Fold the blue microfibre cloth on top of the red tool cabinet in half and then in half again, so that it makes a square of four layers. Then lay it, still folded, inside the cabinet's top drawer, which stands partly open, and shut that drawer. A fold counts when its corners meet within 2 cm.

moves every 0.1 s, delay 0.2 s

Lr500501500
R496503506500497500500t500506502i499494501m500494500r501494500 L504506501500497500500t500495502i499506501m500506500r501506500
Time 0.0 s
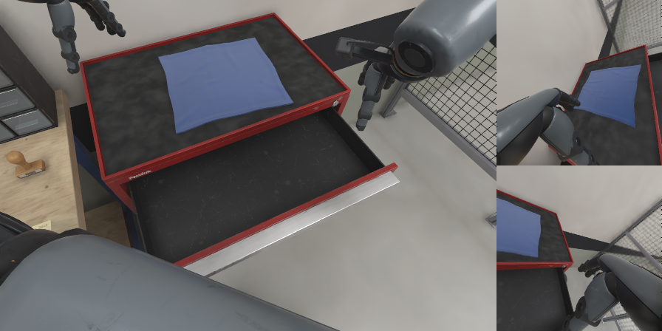C558 R555589339500600500534499594096t517487622i529606624m506607625r482607621e614563261 L431572355500600500466500406096t517513622i529394624m506393625r482393621e382576270

R490508517501493500500t500511502i499489501m500488500r501488500 L510515502501492500500t500489502i499511501m500512500r501512500
R485513527502490500500t500512501i499489501m500488500r501488500 L516524503501488500500i499511501m500512500r501512500
R481517532502488500500t500512500i499488500m500488500r501489500 L519530504501486500500t500489500i499512500m500512500r501512500
R478518535503486500500t500510500i499488500m500488500r501488500 L521533505502484500500t500490500i499512500m500512500r501512500
R478518535503486500500t500511500i499489500m500488500r501488500 L522533505502484500500t500490500i499511500m500512500r501512500
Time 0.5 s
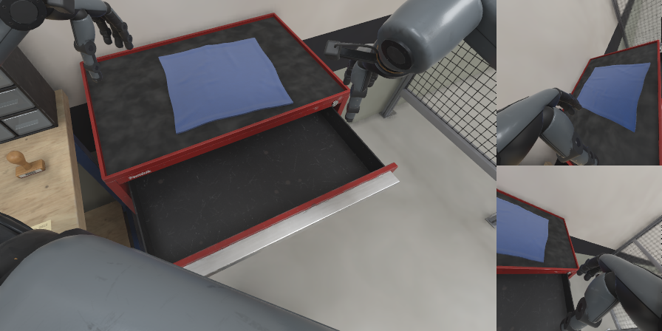C558 R550593347500600502523498597080t517499624i528594625m506595625r483595621e611565265 L436580356500600501479501402081t517502624i528406625m506405625r483405621e382577269

R478518535503486500500t500503500i500500499m500497500r501494500 L522533504502484500500t500489500i500505500m500511500r501510500
R478518536503486501500t500511500i500496500m500499500r500496500e479511516 L522533504502484500500t500491500i500505500m500505500r500505500
R479518536503486501500t500501500m500497500r500498500e477511516 L521533504502484500500t500498500i500504500m500503500r500503500
R479519536503486500500t500503500i499494500m500495500r500496500e476508516 L521533503501484499500t500498500
R481520532503488500500t500502500m500495500e476508514 L517532500501487499500t500498500m500502500
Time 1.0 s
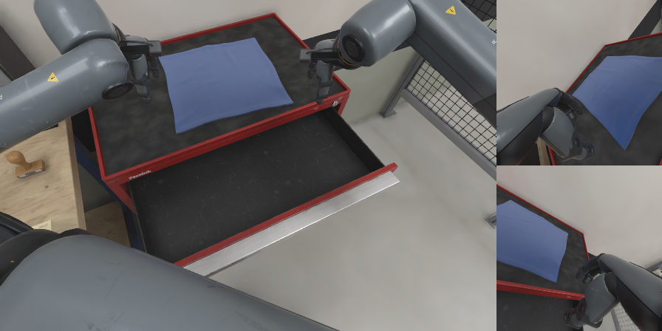C558 R538603366499600505497495600056t517512624i527584625m506585625r484583621e601569274 L447598359499600504510504401052t517487624i527419625m506420625r484420621e382573273

R484523527503491500500t500512499i500494500 L511531496501493500500t500489499i500505499m500504499
R488523521502495501500t501525496i499488499m500495499 L507528492t500499500i500502500m500501500e502506500
R492522515t500502500i500499500m500498500 L503524491500499499500i500499500m500499500e500505496
R495516508t500491500i500504500m500501500 L501516493t500504500
R498507503501500500500m500502500
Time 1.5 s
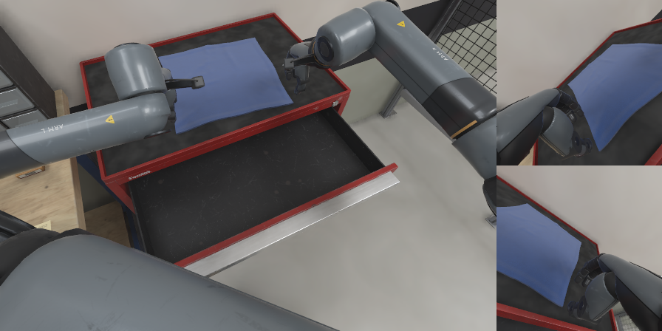C558 R529615381498600508480492598031t517528622i526572624m506578624r485579621e588573281 L454614358498600505526506404043t517483624i526423625m506423624r485421621e385574280

Rt500493500m500501500
hold
L500500500
R496503499 L504503502
R490508497 L509508504
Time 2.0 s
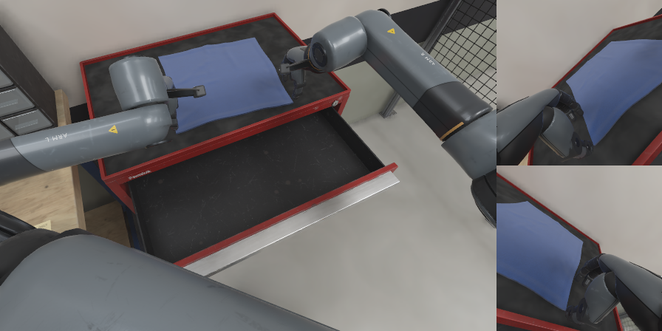C558 R528617383498600508480491598048t517515623i526578624m506579624r485579621e585574282 L454617357499600505526505404048t517485624i526421625m506421624r485421621e385575279

R487512497 L512512506
R487513497 L512513505
R490513498 L509513504
R494512498 L506511502
R496509499 L503508501
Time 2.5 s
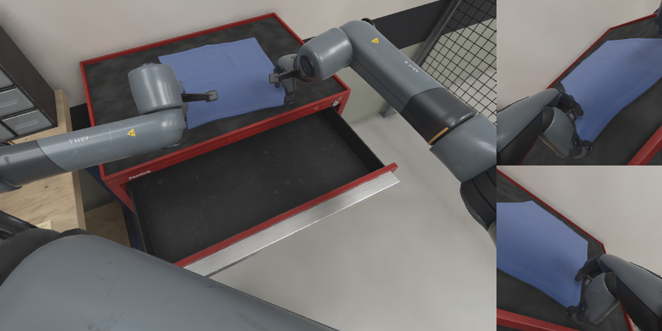C558 R523623381498600508480491598048t517515623i526578624m506579624r485579621e583576283 L459623359499600505526505404048t517485624i526421625m506421624r485421621e388579283

R499505500 L501505500
R500503500 L500504500
R501503500 L500503500
R501503500 L500502500
hold
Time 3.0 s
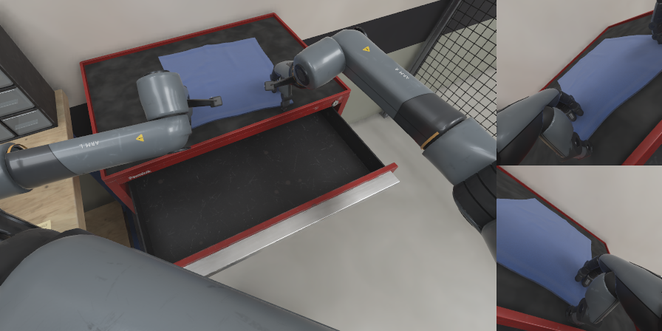C558 R521626382498600509480491598048t517515623i526578624m506579624r485579621e582578283 L460626360499600505526505404048t517486624i526421625m506421624r485421621e390582284

Rt500499501 L500502500
hold
Rt499500501r500499500 Lt500499500r500501500
Rt500505500i500495500m500495500r500495500 Lt500495500i500505500m500505500r500505500
hold
Rm500495500r500495500 Lt500495500i500505500m500505500r500505500
Rt500505500i500496500m500495500r500495500 Lt500496500i500505500m500505500r500505500
Rt500505500i500496500m500495500r500495500 Lt500496500i500505500m500505500r500505500
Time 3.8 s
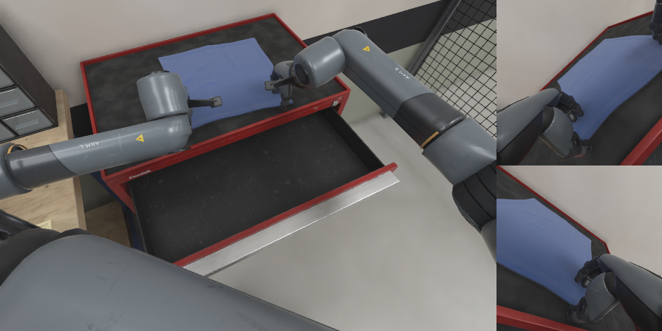C558 R521626382498600508480492598043t517516624i526575624m506575624r485576621e582578283 L460626360499600505526505404043t517483624i526424625m506424624r485424621e390582285

Rt500505500i500496500m500495500r500495500 L500503501t500496500i500505500m500505500r500505500
Rt500506500i500496500m500495500r500494500 Lt500495500i500505500m500505500r500505500
Rt500506499i500496500m500495500r500494500 Lt500495500i500505500m500505500r500505500
Rt500507499i500496500m500495500r500494500 Lt500494500i499505500m500505500r500505500
Rt500506499i500496500m500495500r501494500 Lt500494500i499506500m500505500r500505500
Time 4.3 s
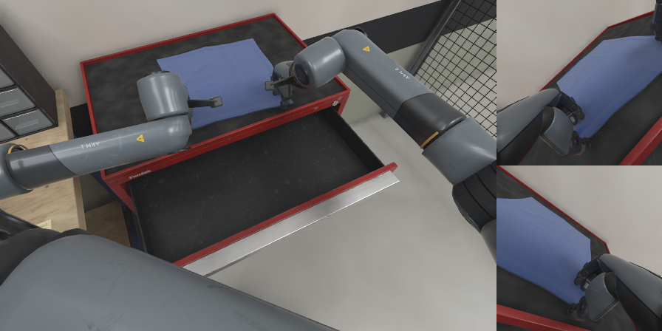C558 R522626382498600508480492598033t517519624i526569624m506568624r486568621e582578284 L460626360499600505526505404033t516480624i526430625m506431624r486432621e390582285

R500503501t500505500i500496500m500495500r501494500 Lt500494500i499506500m500505500r500505500
R500503501t500504500i500496500m500495500r501494500 Lt501493500i499506500m500505500r500505500
Rt500505500i500496500m500495500r501494500 Lt501493500i499506500m500505500r500505500
Rt500506500i500496500m500495500r501494500 Lt500493499i499507499m500505500r500505500
R501504501i500495500m500495500r501494500 Lt500493499i499507499m500505500r500506500
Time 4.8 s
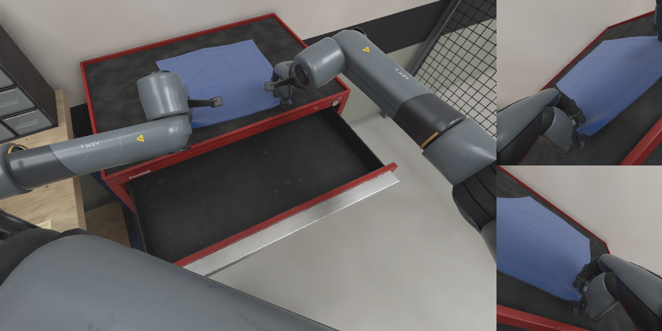C558 R521626382498600508480491598021t516525624i525563625m506561625r486559621e582578283 L460626360499600505526505404019t516474624i525438625m506438625r486439621e390582285

R501504501t501506500i500495500m500495500r501494499 Lt500494500i499507500m500505500r501506500
R501504501t501506500i500495500m500495500r501494499 Lm500505500r501506500
Rt501507500i500495500m500494500 L499504500t500495500i499507499m500505500r501506500
Rt500507500i500495500m500494500 Lt500493499i499507498m500505500
Rt500508500i499494500m500495500 Li500504499m500506500
